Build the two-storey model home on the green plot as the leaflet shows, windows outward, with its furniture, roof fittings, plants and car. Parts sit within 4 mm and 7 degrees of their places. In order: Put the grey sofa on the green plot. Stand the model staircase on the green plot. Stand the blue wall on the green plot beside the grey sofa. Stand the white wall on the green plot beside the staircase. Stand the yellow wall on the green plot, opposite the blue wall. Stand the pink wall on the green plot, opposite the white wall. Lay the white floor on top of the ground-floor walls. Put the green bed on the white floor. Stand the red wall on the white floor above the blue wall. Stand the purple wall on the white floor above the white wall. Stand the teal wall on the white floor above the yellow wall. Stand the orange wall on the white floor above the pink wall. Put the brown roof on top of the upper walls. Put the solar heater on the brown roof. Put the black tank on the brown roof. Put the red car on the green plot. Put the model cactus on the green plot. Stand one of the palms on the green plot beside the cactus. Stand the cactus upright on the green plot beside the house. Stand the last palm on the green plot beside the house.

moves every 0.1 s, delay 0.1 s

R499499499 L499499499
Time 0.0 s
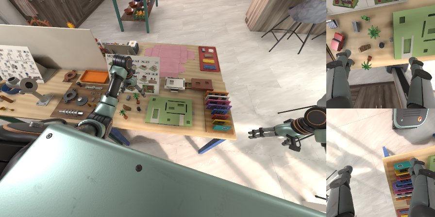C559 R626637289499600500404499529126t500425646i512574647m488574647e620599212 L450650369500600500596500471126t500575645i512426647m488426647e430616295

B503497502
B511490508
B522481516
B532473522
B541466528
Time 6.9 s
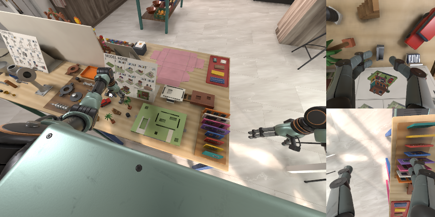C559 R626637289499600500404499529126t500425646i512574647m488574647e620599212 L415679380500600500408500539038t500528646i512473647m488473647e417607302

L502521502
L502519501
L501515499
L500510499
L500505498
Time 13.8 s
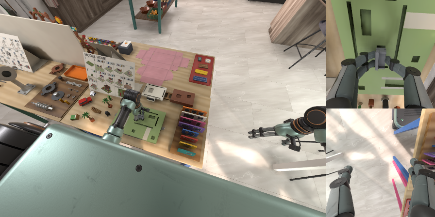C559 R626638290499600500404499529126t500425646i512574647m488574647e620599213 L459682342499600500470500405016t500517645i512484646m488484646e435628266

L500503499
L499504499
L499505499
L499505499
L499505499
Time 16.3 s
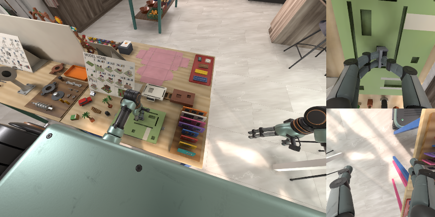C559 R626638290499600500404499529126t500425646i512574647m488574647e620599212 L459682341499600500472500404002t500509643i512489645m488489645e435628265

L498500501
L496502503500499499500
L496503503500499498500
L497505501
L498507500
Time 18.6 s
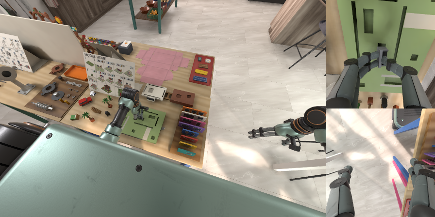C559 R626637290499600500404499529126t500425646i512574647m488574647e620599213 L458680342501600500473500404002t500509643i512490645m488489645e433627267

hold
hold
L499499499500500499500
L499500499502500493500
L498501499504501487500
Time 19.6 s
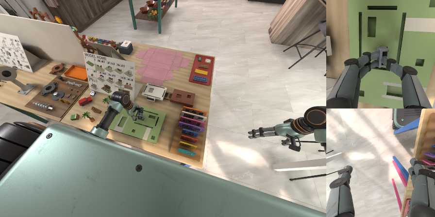C559 R626637290499600500404499529126t500425646i512574647m488574647e620599213 L459681343524597506473513405002t500509643i512490646m488489646e418624264

L500505499
L499505499
L499507500
L499509500
L498500500
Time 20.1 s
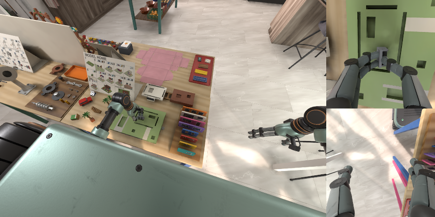C559 R626638290499600500404499529126t500425646i512574647m488574647e620600214 L459683343525597507472513405002t500509643i512490646m488489646e418624264

hold
hold
hold
hold
hold
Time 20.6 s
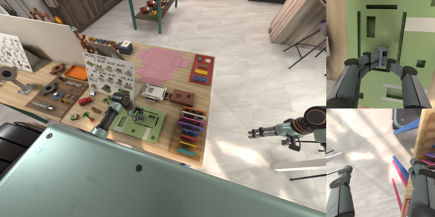C559 R626637290499600500404499529126t500425646i512574647m488574647e620600213 L458683343524597506473513405002t500509643i512490646m488489646e418624263

L500496500
L500491500
L500491500
L499494499
hold
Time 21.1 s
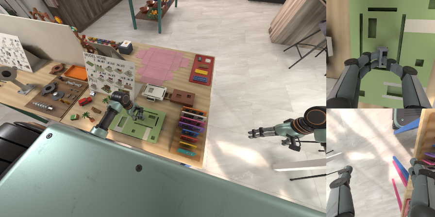C559 R626637290499600500404499529126t500425646i512574647m488574647e620600213 L459680342525597506473513405002t500509643i512490646m488489646e418624263

hold
hold
hold
L499501500500500497500
L497502500499499493500
L496504500499499492500
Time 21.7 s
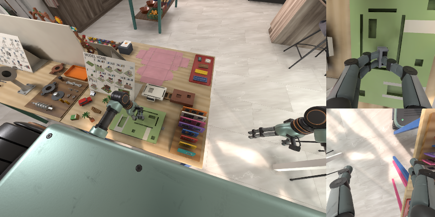C559 R626638290499600500404499529126t500425646i512574647m488574647e620600213 L459680343526596506473513405002t500509643i512490646m488489646e416624264

L497505500
L499505499
L500505499
L500505499
L499507499
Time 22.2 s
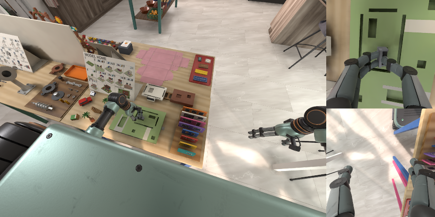C559 R626637290499600500404499529126t500425646i512574647m488574647e620600213 L458682343533594505475514404002t500509643i512490646m488489646e413622264

L499509500
L498500501
L498499501
hold
L499500500
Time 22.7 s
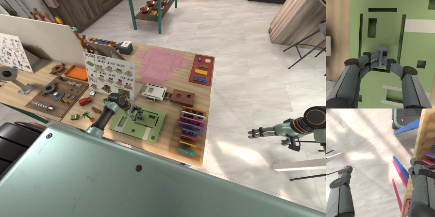C559 R626638290499600500404499529126t500425646i512574647m488574647e620600213 L458682343533594505475514404002t500509644i512490646m488490646e413622264

hold
hold
L500496500
L500492500
L500492500
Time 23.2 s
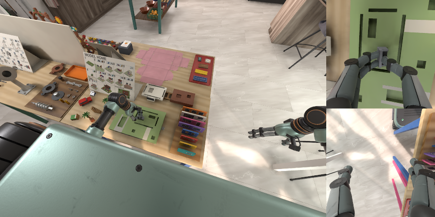C559 R626637290499600500404499529126t500425646i512574647m488574647e620600213 L458682343533594505475514404002t500509644i512490646m488489646e413622264

L499494499
L499496499t500484492i500513494m500514493
hold
hold
hold
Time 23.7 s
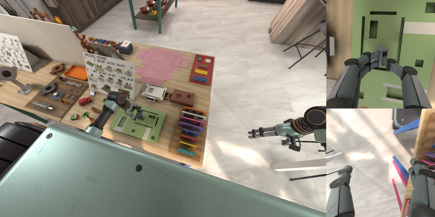C559 R626637290499600500404499529126t500425646i512574647m488574647e620599213 L458679343533594505475514404002t500509644i512490646m488490646e412622264

L501499499498500506500
L503499499496500514500
L505499499495500518500
L505500499495500519500
L505502500495500518500
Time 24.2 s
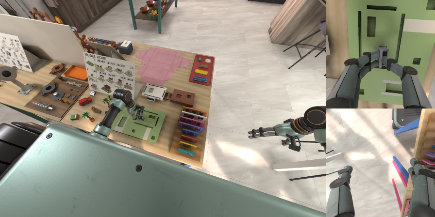C559 R626637290499600500404499529126t500425646i512574647m488574647e620600213 L459680343517599500473505404002t500509644i512490645m488490646e424625266

L504503500496500515500
L502502500497500509500
L500500499499500505500
L499500499500500502500
hold
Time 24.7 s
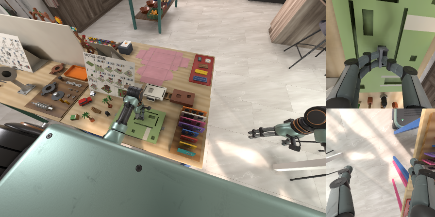C559 R626638289499600500404499529126t500425646i512574647m488574647e620599212 L460681343494600494473493404002t500509644i512490645m488490645e439627270

hold
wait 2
L499500500
L499502500
L499504500
L499504500499500500500
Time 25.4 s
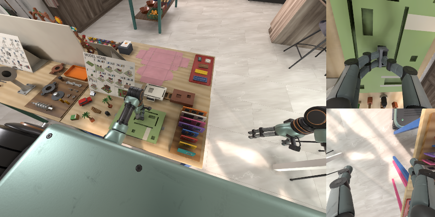C559 R626638290499600500404499529126t500425646i512574647m488574647e620599213 L460682343494600494473493404002t500509644i512490645m488490645e440627270

L499502499
L500501497
L500501498497500500500
L499502501492500499500
L498504503489500499500
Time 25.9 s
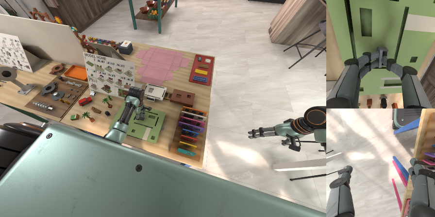C559 R626638290499600500404499529126t500425646i512574647m488574647e620599213 L460684343494599490473489404002t500509644i512490645m488490645e440627271

L497505503490500499500
L498504502494500499500
L499503500
L499502499i500511495
hold
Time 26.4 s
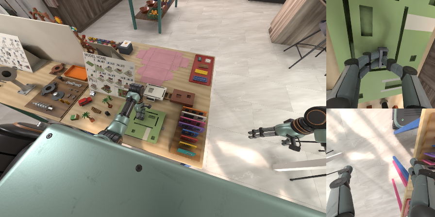C559 R626638289499600500404499529126t500425646i512574647m488574647e620599212 L460686344495597478473477406002t500509644i512490645m488490645e441625280

hold
hold
L499500500
hold
hold
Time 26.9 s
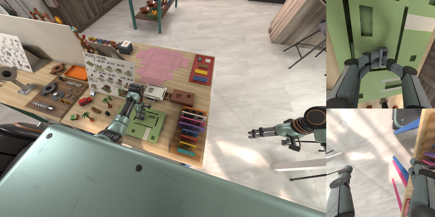C559 R626638290499600500404499529126t500425646i512574647m488574647e620600213 L460686344495597478473477406002t500509644i512490645m488490645e441625280

hold
L499499499
hold
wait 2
L499501500t500488494i500508497m500510495
L499502500t500497499i500502500m500503499
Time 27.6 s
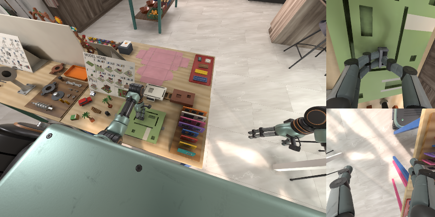C559 R626638289499600500404499529126t500425646i512574647m488574647e620599212 L460686344495597478473478406002t500509644i512490645m488490645e441625279

L499503500t500501500i500499500m500499500
Lt500502500i500498500m500498500
Lt500503500i500496500m500496500
Lt500504500i500495500m500495500
L499500499t500514502i500489501m500489501
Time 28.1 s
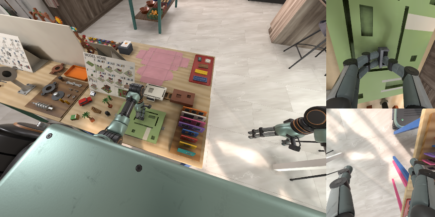C559 R626638290499600500404499529126t500425646i512574647m488574647e620600213 L460686344495597478473477406007t500512643i512488645m488487645e441625280

L499497499t500516502i500490501m500490501
L498487499500499500500t500515502i500491501m500492501
L494478501500495501500t500505500
L478479503501479504500t500499500
L462485507503463508500
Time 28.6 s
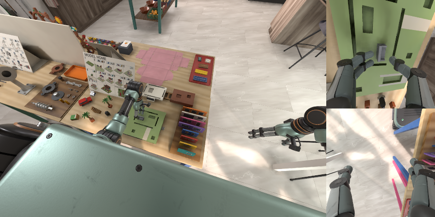C559 R626638289499600500404499529126t500425646i512574647m488574647e620599212 L458680344495597478480477405034t500528645i512476646m488477647e439625280

L454490508503455510500m500499500
L453492508503454509500
L453492508503452509500
L454491508504452510500
L454490507503452510500
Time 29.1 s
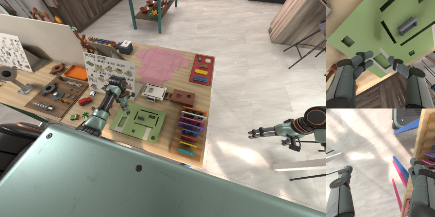C559 R626637289499600500404499529126t500425646i512574647m488574647e620599212 L433675349496598480562487423032t500525645i512476647m488476647e419620282

L455490506503453509500
L454490506504453509500
L453490507504452509500
L452491507503453508500
L450491508503452508500
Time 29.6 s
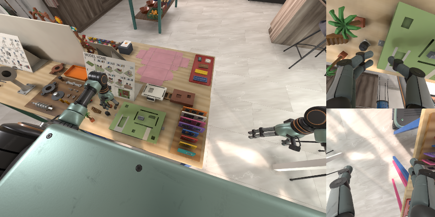C559 R626637289499600500404499529126t500425646i512574647m488574647e620599212 L407670353496598482600504501032t500525645i512476647m488476647e400609284

L453491509503452508500
L454490509503452508500
L453489507503452508500
L454492506504454508500
L461504506503460506500
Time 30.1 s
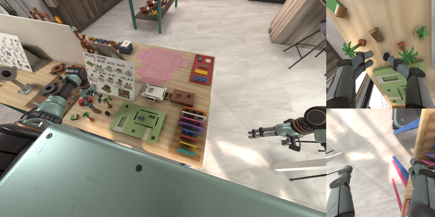C559 R626637289499600500404499529126t500425646i512574647m488574647e620599212 L381665357497599484560514579032t500525645i512476647m488476647e390597287

L470517506502469505500
L485522503501482503500
L495520501501493502500
L500513499501499501500
L501507498
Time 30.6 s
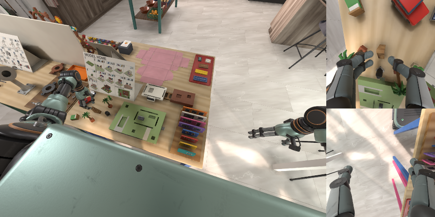C559 R626637289499600500404499529126t500425646i512574647m488574647e620599212 L370674359497599486523515596032t500525645i512476647m488476647e393597293

hold
L501501498
L501500498
hold
hold
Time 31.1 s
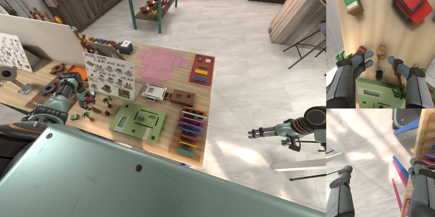C559 R626637289499600500404499529126t500425646i512574647m488574647e620599212 L371675359497599486524514596032t500525645i512476647m488476647e394598293

L500499499
hold
hold
hold
hold
hold
L501498498
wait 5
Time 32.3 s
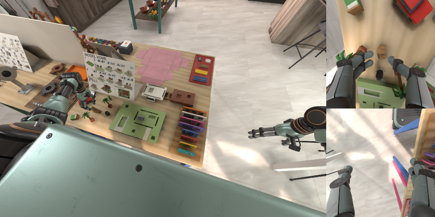C559 R626637289499600500404499529126t500425646i512574647m488574647e620599212 L371675359497599486524514596032t500525645i512476647m488475647e393598292

hold
L502509497
L503519495
L503523496
L502521498
L502517499
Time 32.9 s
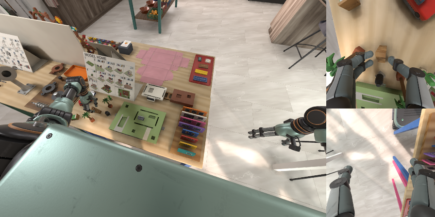C559 R626637289499600500404499529126t500425646i512574647m488574647e620599212 L372683357497599486524514596032t500525645i512476647m488475647e396600294

L501512499
L499506499
L499503498
L500501499
L500501499
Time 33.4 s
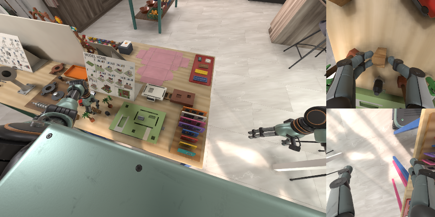C559 R626637289499600500404499529126t500425646i512574647m488574647e620599212 L372689357497599486524514596032t500525645i512476647m488475647e400601297

L501500499
hold
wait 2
Lt500496500i500505500m500505500
hold
Lt500496500i500505500m500505500
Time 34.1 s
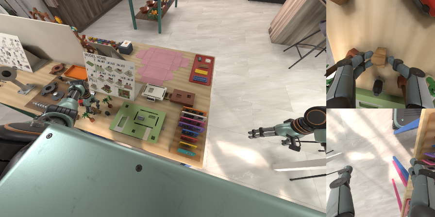C559 R626637289499600500404499529126t500425646i512574647m488574647e620599212 L372689357497599486524514596031t500525645i512476647m488476647e401601297

Lt500496500i500505500m500505500
Lt500496500i500505500m500505500
Lt500496500i500505500m500505500
Lt500501500i500501500m500502500
Lt500493498i500505498m500506498
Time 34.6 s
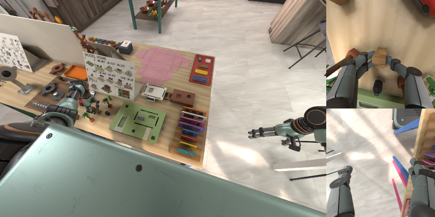C559 R626637289499600500404499529126t500425646i512574647m488574647e620599212 L372689357497599486524514596020t500520645i512483647m488483647e401601297

Lt500485493i500511495m500511495
Lt500478490i500516493m500516493
Li500515494
L500498499
L499491499
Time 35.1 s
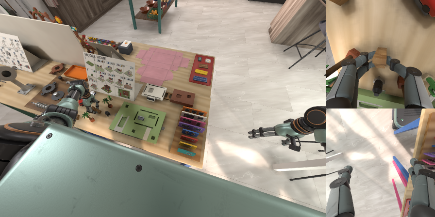C559 R626637289499600500404499529126t500425646i512574647m488574647e620599212 L372689357497599486524514596016t500518645i512484646m488484646e401601297

L498481499i500515494
L501472497500503500500
L507463493501508499500
L514460489501514497500
L526470484501527496500
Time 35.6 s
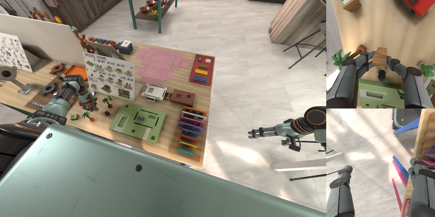C559 R626637289499600500404499529126t500425646i512574647m488574647e620599212 L374676356496599487532513594016t500518644i512484646m488484646e393599289

L538482479502539494500
L544493476502544494500
L547498476502547494500
L549501476502547494500
L549501478503546495500
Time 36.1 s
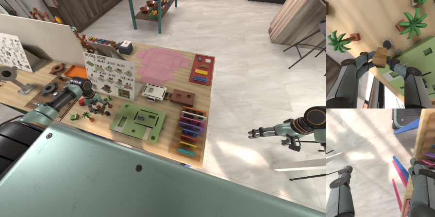C559 R626637290499600500404499529126t500425646i512574647m488574647e620600213 L396669346498600493588505546016t500518644i512484646m488484646e381593275

L550503482503546496500
L549504487503546497500
L552503491504546498500
L554502494504546498500
L558502498504547499500
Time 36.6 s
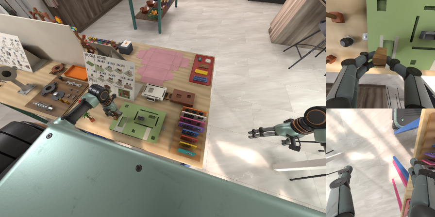C559 R626637290499600500404499529126t500425646i512574647m488574647e620600213 L424671339500600501592500462016t500518644i512484646m488484646e388605266

L558501501505545500500
L559502505505546501500
L557503507505546502500
L559503508505547503500
L558502507505545503500
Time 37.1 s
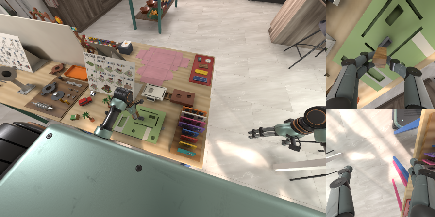C559 R626637290499600500404499529126t500425646i512574647m488574647e620600213 L456673342503600508531507405016t500518644i512484646m488484646e423626263

L553506504505540503500
L543511502504533503500
L528514501503522502500
L513513500502511501500
L504510500501504500500
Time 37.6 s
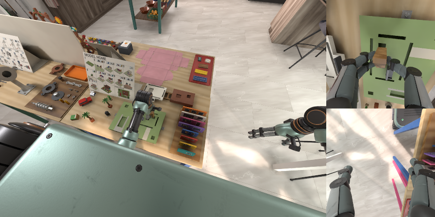C559 R626638290499600500404499529126t500425646i512574647m488574647e619599213 L479678344504599513473513405016t500518644i512484646m488484646e452628261

L501505500
L499502500
L499500500
L499500500
hold
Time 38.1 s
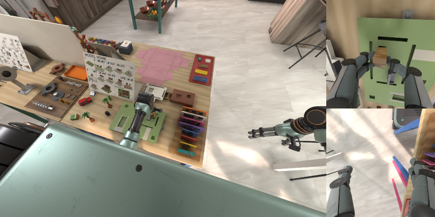C559 R626638290499600500404499529126t500425646i512574647m488574647e620599213 L480681344504599513471514405016t500518644i512484646m488484646e454628260

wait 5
L498500500
hold
hold
hold
hold
L499499499500501500500
hold
